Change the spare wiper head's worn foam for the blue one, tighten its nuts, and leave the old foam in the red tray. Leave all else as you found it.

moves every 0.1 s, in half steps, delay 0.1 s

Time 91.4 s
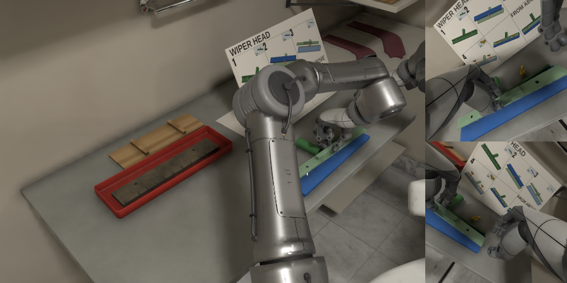C540 R612668481500600500429500570034t514526634i525576636m507576635r489543571e696659423 L579677455500600500571500430007t516463634i526441636m507439635r489453560e524601395

Lt502478492
Lt502478492
Lt502478492
L498498496500498500500t502478492
L498500496500496500500t502478492
L496500498500492500500t503478492
L496500498500490500500t503478492
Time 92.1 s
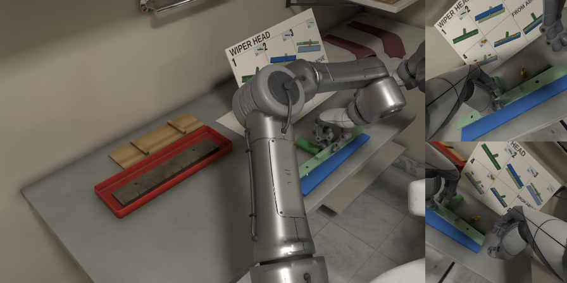C540 R612668481500600500429500570034t514526634i525576636m507576635r489543571e696659423 L578677455500600500572500430007t516463634i526441636m507439635r489453560e524601395

L496500498500490500500t503478492
Lt503478492
Lt503478492i496515493
Lt503478492
Lt503478492
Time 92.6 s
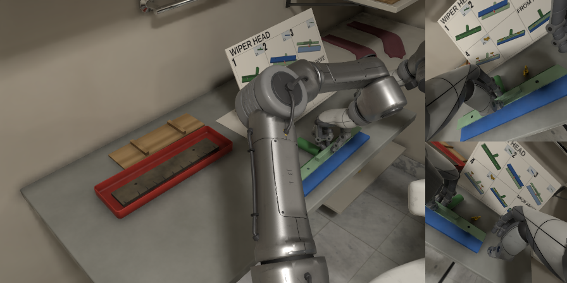C540 R612668481500600500429500570034t514526634i525576636m507576635r489543571e696659423 L578677455500600500576500435007t516463634i526441636m507439635r489453560e526601396

Lt503478492
L500500498t503478492
L498502500t503478492
L498506500t503478492
L498508498t503478492
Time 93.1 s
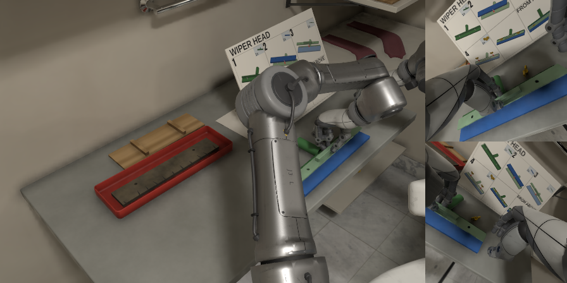C540 R612668481500600500429500570034t514526634i525576636m507576635r489543571e696659423 L578678455500600500576500435007t516463634i526441636m507439635r489453560e526602396

L498510496t503478492
L498510498t503478492
L498508498t503478492
L500504498t503478492
Lt503478492
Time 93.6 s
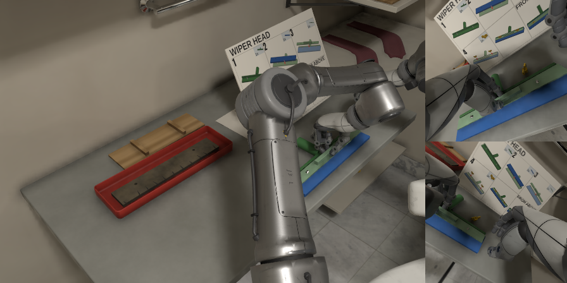C540 R612668481500600500429500570034t514526634i525576636m507576635r489543571e696659423 L578680455500600500576500435007t516463634i526441635m507439635r489453560e526603397

Lt503479492
L498498498t503479492
Lt503478492
Lt502484495i497512496m500505498
Lt501494498i499504498m500502499
L498498496500498500500t500501500i500499500m500499500
hold
L498496498500498500500i500499500m500499500
R496496498500496500500 L498490498t500500499m500499500
